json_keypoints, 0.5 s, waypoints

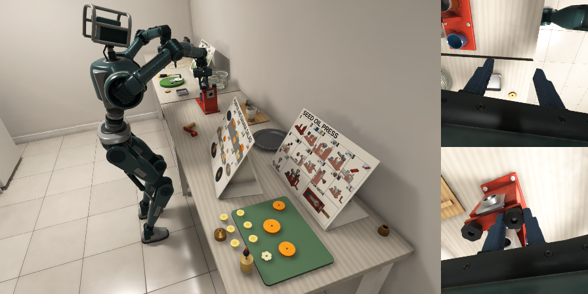R 512 25 174, 0 0 -100, -99 14 0, 28. L 345 186 289, 0 0 -100, -98 20 0, 62. Base. Camera 82 -1529 785, 26 79 -55, 94 -35 -5
{"right": {"points": [511.6, 24.7, 293.6, 535.1, 21.7, 173.6, 488.1, 28.5, 173.6]}, "left": {"points": [344.5, 186.1, 409.4, 304.6, 194.4, 289.4, 384.8, 178.2, 289.5]}, "base": [0.0, 0.0, 0.000]}

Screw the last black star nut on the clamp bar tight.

{"right": {"points": [511.2, 24.6, 293.6, 521.1, 20.6, 173.7, 502.3, 27.8, 173.6]}, "left": {"points": [344.6, 186.1, 409.3, 304.6, 194.4, 289.2, 384.9, 178.2, 289.3]}, "base": [0.1, 0.0, 0.000]}
